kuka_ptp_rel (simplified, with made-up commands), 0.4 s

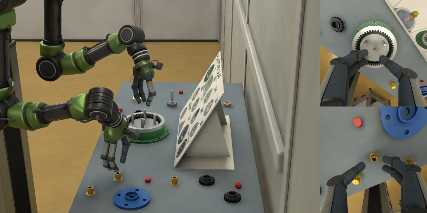R joints 9 -16 123 40 -97 109, 374 -199 59, 0 0 -100, -34 -94 0, 36, tips 0 -27 146, 12 26 146, -12 26 146. L joints -6 -14 133 24 -86 146, 393 145 126, 0 0 -100, 71 -71 0, 24, tips 0 21 145, 12 -20 147, -12 -20 147. Torso joints 668. Base. Camera 748 -1570 852, -16 91 -39, 99 16 -2

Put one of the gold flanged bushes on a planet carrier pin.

R: GRIP(36.0)
L: PTP_REL {A1 2.78, A2 0.40, A3 -0.10, A4 1.35, A5 -1.23, A6 -1.88}
L: GRIP(25.5)
L: SET_thumb({thumb_x 0.0, thumb_y 1.3, thumb_z 0.0})
L: SET_index({index_x 0.0, index_y -1.3, index_z 0.1})
L: SET_middle({middle_x 0.0, middle_y -1.3, middle_z 0.1})
